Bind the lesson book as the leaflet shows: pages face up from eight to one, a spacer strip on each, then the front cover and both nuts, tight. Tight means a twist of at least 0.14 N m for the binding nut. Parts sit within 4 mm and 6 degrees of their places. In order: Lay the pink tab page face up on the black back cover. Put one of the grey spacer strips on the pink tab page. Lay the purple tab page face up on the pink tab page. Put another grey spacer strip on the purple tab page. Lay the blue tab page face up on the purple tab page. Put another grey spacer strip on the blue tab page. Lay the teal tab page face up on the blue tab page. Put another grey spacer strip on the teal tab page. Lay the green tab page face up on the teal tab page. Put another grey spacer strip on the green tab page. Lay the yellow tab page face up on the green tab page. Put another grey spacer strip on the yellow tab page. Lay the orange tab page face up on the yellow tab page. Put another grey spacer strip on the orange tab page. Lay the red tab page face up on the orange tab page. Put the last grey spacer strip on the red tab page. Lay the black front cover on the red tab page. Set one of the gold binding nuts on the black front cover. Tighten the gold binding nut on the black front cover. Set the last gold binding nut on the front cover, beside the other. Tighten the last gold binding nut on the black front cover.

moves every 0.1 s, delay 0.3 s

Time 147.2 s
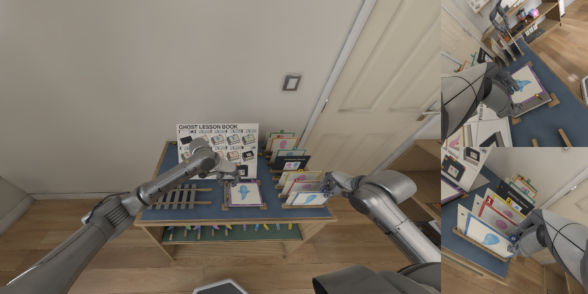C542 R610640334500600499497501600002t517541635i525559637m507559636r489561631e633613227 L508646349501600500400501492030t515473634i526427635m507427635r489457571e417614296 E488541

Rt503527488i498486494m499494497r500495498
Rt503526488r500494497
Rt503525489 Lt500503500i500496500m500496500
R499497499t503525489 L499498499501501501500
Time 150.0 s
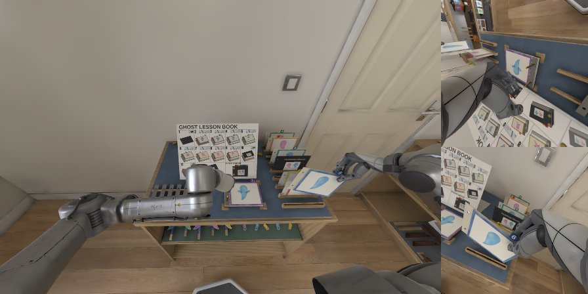C542 R610613334478598499497500600000t517543634i524559636m506558635r489556631e640602232 L497634348482561577411456514037t514476634i526423635m507423635r489457571e404608295 E488541

R500486499500500507500t501524489 L495495498513508510500
R500485499500499507500t501524489 L495495498513508510500
R501485498499500507500t501524490 L495495498513508510500
R500485498499500507500t501524490 L495495498512509510500
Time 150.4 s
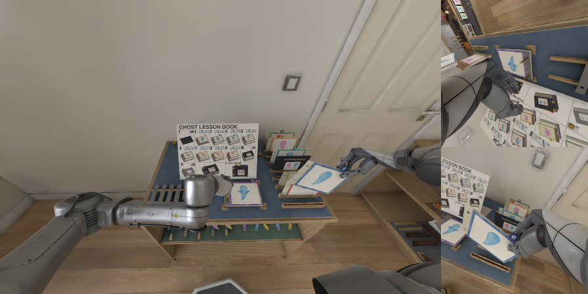C542 R610607334467594499497500600000t517543634i524559636m506558635r489555631e641601233 L495631348486541590421441514037t514476634i526423635m507423635r489457571e401606295 E488541

R499486499500500507500t501524490 L496495499512509510500
R498487501500500507500t501524490e500502508 L496496499512508510500
R495488502499500507500t500524490 L496497500512508510500
R492490503499500507500t500524490 L496496500512509510500
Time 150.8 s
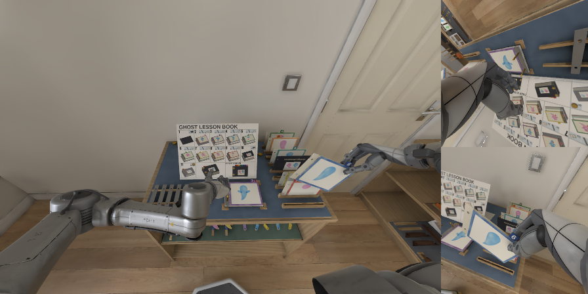C542 R610601334458591498497501600000t517543634i524559636m506558635r489555631e642600234 L494628348493522597432427512037t514476634i526423635m507423635r489457571e399603296 E488541

R489492505498500506500t500524490 L496496500512509510500
R487495507498499506500t500524490 L496496499512508511500
R485497508498499506500t500524490 L496496500512508511500
R484498508498500506500t500524490 L497496501512509511500
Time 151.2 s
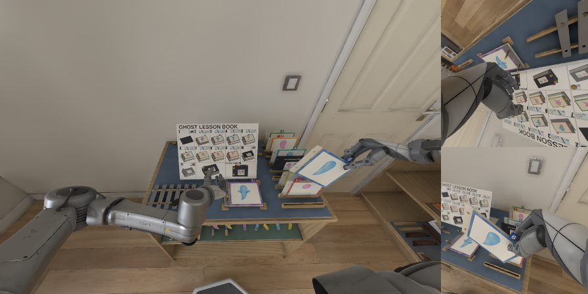C542 R608597335449586497497501600000t517542634i524559636m506558635r489555631e642600237 L493626348503505600444417506037t514476634i526423635m507423635r489457571e396600297 E488541

R483498508497500505500t500524490 L498496501511509511500
R482499508497500505500t500524490 L498495501511509511500
R482499509498499505500t500524490m500497498r500496498 L497495501511508511500
R483499509498499505500t500524490 L497496502512508511500
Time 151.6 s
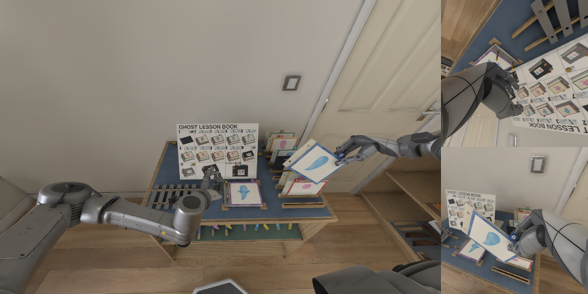C542 R602596338443582494496504600000t517543634i524559636m506558635r489555631e643600242 L493624348514491599457410498037t514476634i526423635m507423635r489457571e394596298 E488541

R483499509498500505500t500524490 L498496502512509511500
R483500508497500505500t499524490r500497499 L498496502511509512500
R483500508497500505500t499524490 L499495502510508512500
R483500508498500505500t499524490 L499495502511508512500
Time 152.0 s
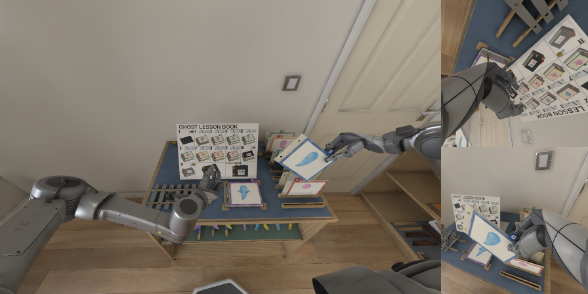C542 R594596343437577489494509599000t517543634i524559636m507558635r488555631e643599247 L493622349529478593473405486037t514476634i526423635m507423635r489457571e392591299 E488541

R482501508498500505500t499524490 L499495502511509512500
R482502508498499505500t499524490 L499495502511509512500
R483502508498499505500t499524490 L499495503511508511500
R484502509497500506500t499524490 L500496503510508512500
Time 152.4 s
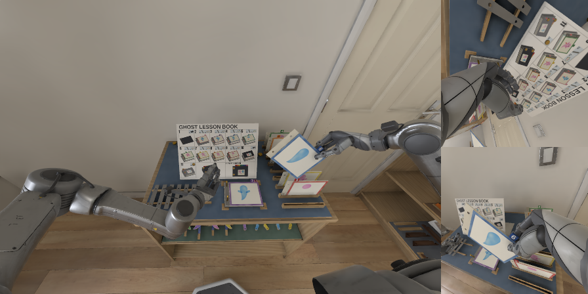C542 R587596346432572486493512599000t517543634i524559636m507558635r488555631e642600252 L494620350545471584487404474037t514476634i526423635m507423635r489457571e391586301 E488541

R483502509497500505500t499524490m500497499 L500495503510509512500
R483502508498500505500t499524490 L501495503510509512500
R483503507498500505500t499524490 L500495504511508512500
R483503508498500505500t499524490 L501495503511508512500
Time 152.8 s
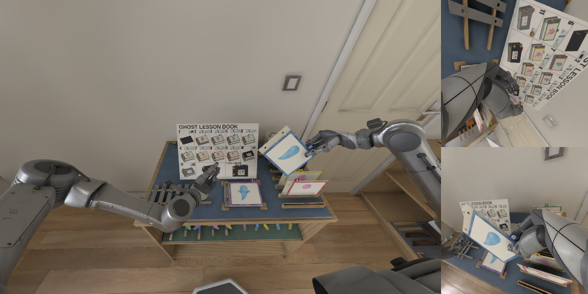C542 R580597350427566482491516598000t517543634i524559636m507558635r488555631e641601257 L495618351560468573499408461037t514476634i526423635m507423635r489457571e390580302 E488541

R483504508497500505500t498524490 L501494504510509512500e503479507
R483504508498500505500t498524490 L501495504510509512500
R483505508498500505500t498524490 L501494504510508513500
R483505508498499505500t498524490 L502494504510508513500
